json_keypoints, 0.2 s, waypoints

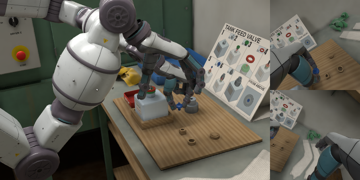R 601 -33 324, 1 0 -100, 100 0 1, 119, tips 21 -13 152, 30 130 154, 6 130 155. L 707 237 128, 0 -1 -100, -99 -16 0, 9, tips 21 -36 153, 24 -76 155, 9 -55 79. Base. Camera 388 -864 732, 13 89 -43, 98 -18 -7
{"right": {"points": [600.4, -33.1, 443.9, 531.6, -33.3, 323.5, 670.6, -33.4, 324.3], "thumb": [21.3, -13.5, 151.9], "index": [30.0, 129.6, 153.6], "middle": [5.7, 130.3, 154.5]}, "left": {"points": [706.9, 238.5, 248.3, 692.2, 235.1, 128.4, 720.9, 239.6, 128.3], "thumb": [21.2, -36.0, 153.1], "index": [23.7, -75.7, 154.6], "middle": [8.8, -55.3, 79.4]}, "base": [0.0, 0.0, 0.000]}

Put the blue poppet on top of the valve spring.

{"right": {"points": [599.8, -32.9, 444.0, 531.4, -33.2, 323.3, 670.4, -33.2, 324.6]}, "left": {"points": [693.4, 261.8, 288.6, 682.6, 259.1, 168.7, 702.3, 262.2, 168.5], "thumb": [21.6, -44.7, 151.2], "index": [24.6, -67.1, 152.7], "middle": [8.8, -54.8, 79.7]}, "base": [0.0, 0.1, 0.000]}
